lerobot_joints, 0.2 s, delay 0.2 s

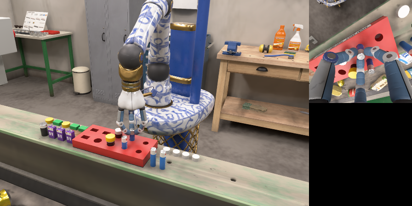R joints -40 20 -20 102 8 59 -26, 460 180 71, -1 -1 -100, 72 69 -1, 15, tips 0 -15 147, 15 8 147, -13 7 147. Torso joints 496. Base. Camera 1004 664 492, -74 -54 -40, -59 80 2
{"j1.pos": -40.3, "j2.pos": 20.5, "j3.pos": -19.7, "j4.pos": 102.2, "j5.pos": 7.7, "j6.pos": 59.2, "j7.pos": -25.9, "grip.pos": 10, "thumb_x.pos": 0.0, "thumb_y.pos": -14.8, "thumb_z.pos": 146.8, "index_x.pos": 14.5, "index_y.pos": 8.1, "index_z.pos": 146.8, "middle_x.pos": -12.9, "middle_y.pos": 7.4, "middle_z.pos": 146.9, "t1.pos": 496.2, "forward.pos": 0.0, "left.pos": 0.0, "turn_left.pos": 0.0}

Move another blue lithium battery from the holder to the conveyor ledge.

{"j1.pos": -40.3, "j2.pos": 19.9, "j3.pos": -19.7, "j4.pos": 101.6, "j5.pos": 7.4, "j6.pos": 60.3, "j7.pos": -25.7, "grip.pos": 0, "thumb_x.pos": 0.0, "thumb_y.pos": -5.6, "thumb_z.pos": 142.0, "index_x.pos": 2.5, "index_y.pos": 1.1, "index_z.pos": 140.1, "middle_x.pos": 0.0, "middle_y.pos": 0.4, "middle_z.pos": 139.2, "t1.pos": 496.2, "forward.pos": 0.0, "left.pos": 0.0, "turn_left.pos": 0.0}
